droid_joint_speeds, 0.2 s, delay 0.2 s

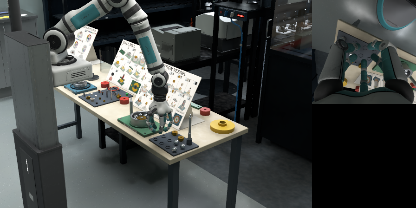R joints 49 48 111 1 21 -110, 365 -354 959, 0 1 -100, 50 87 1, 40, tips 0 -28 146, 27 -9 146, 16 22 147, -17 23 146, -26 -8 146. Torso joints 902. Base. Camera -778 -1733 1855, 58 71 -40, 78 -63 1

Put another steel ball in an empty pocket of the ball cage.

[0.09, 0.44, -0.62, 0.00, 0.19, -0.09, 0.75, 0.000, 0.000, 0.000, 0.000, 0.000, 0.000, 0.000, 0.000, 0.000, 0.000, 0.000, 0.000, 0.000, 0.000, 0.000, 0.000, 0.000, 0.000, 0.00]
